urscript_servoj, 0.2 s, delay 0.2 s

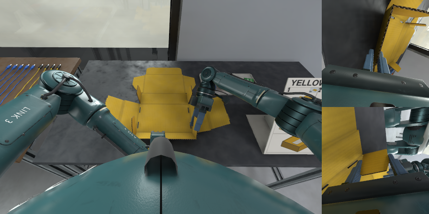R joints 59 25 -76 60 105 -104 -49, 410 -138 59, -68 28 -67, -70 0 71, 66. L joints 74 5 -128 115 18 -94 40, 362 11 38, 73 1 -68, 68 -1 73, 11. Torso joints 444. Base. Head 0 52. Camera 104 0 565, 62 0 -78, 0 -100 0
servoj([1.0380, 0.4377, -1.3219, 1.0402, 1.8328, -1.8212, -0.8560]) # right
rq_move(103) # right
servoj([1.2831, 0.0896, -2.2259, 2.0085, 0.3159, -1.6481, 0.7040]) # left
rq_move(229) # left
set_torso([0.444])
set_base([0.000, 0.000, 0.0000])
set_head([0.0006, 0.9000])

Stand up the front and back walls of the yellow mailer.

servoj([1.0333, 0.4367, -1.3223, 1.0311, 1.8330, -1.8197, -0.8585]) # right
rq_move(52) # right
servoj([1.2837, 0.0899, -2.2246, 2.0095, 0.3193, -1.6462, 0.7023]) # left
rq_move(254) # left
set_head([0.0035, 0.8985])
